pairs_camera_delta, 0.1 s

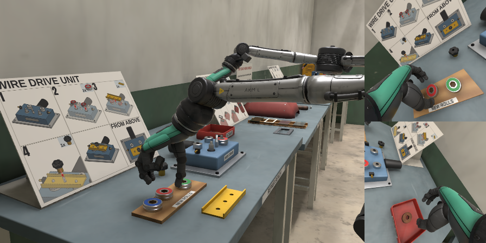R 125 -72 1228, 0 98 20, -98 4 -19, 46, tips 15 16 125, 24 78 126, 6 77 126, -10 41 65, -21 39 59. L -41 126 708, 0 98 21, 92 8 -37, 52, tips 15 -13 125, 23 -80 125, 6 -80 125, -10 -40 66, -21 -39 60. Base. Camera 319, 0 -98 -20

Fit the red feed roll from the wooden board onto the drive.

R: position x=+0 y=+0 z=+0 rotation rx=+0.0 ry=-0.1 rz=+0.0 grip=+1 thumb thumb_x=+0 thumb_y=+0 thumb_z=+0 index index_x=+0 index_y=+0 index_z=+0 middle middle_x=+0 middle_y=+0 middle_z=+0 ring ring_x=+0 ring_y=+0 ring_z=+1 little little_x=+0 little_y=+0 little_z=-1 | L: position x=+1 y=+1 z=+0 grip=-1 thumb thumb_x=+0 thumb_y=+0 thumb_z=+0 index index_x=+0 index_y=+0 index_z=+0 middle middle_x=+0 middle_y=+0 middle_z=+0 ring ring_x=+0 ring_y=+0 ring_z=-1 little little_x=+0 little_y=+0 little_z=-1 | base forward=+0 left=+0 turn_left=+0.0
